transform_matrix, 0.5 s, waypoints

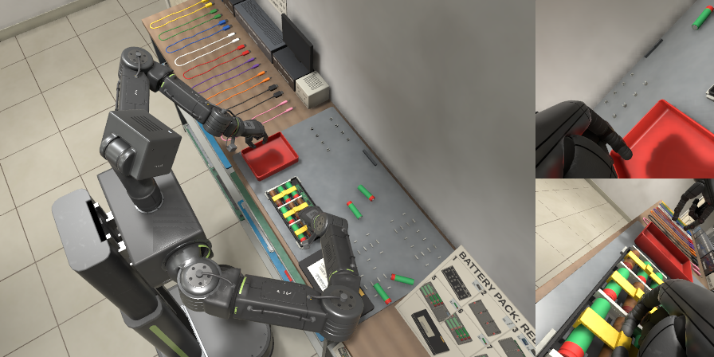R 431 -68 29, 0 4 -100, -1 100 4, 4, tips 15 27 90, 16 50 92, 6 37 56, -8 34 51, -18 33 46. L 431 244 102, 10 -1 -99, -99 10 -10, 12, tips 13 -22 105, 13 -57 106, 6 -37 62, -8 -34 55, -18 -33 50. Base. Camera 103 -617 1370, 19 49 -85, 88 -47 -7
right matrix: -1.000 -0.012 0.001 0.431 -0.011 0.999 0.041 -0.068 -0.001 0.041 -0.999 0.029; gripper: 0.004; thumb: 0.015 0.027 0.090; index: 0.016 0.050 0.092; middle: 0.006 0.037 0.056; ring: -0.008 0.034 0.051; little: -0.018 0.033 0.046
left matrix: -0.101 -0.990 0.100 0.431 -0.995 0.101 -0.008 0.244 -0.002 -0.100 -0.995 0.102; gripper: 0.012; thumb: 0.013 -0.022 0.105; index: 0.013 -0.057 0.106; middle: 0.006 -0.037 0.062; ring: -0.008 -0.034 0.055; little: -0.018 -0.033 0.050
base: 0.000 0.000 0.000

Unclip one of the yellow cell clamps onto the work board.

right matrix: -1.000 -0.012 0.000 0.432 -0.012 0.999 0.041 -0.068 -0.001 0.041 -0.999 0.051; gripper: 0.000; thumb: 0.016 0.037 0.085; index: 0.018 0.037 0.084; middle: 0.006 0.038 0.053; ring: -0.008 0.035 0.048; little: -0.018 0.034 0.044
left thumb: 0.012 -0.022 0.105
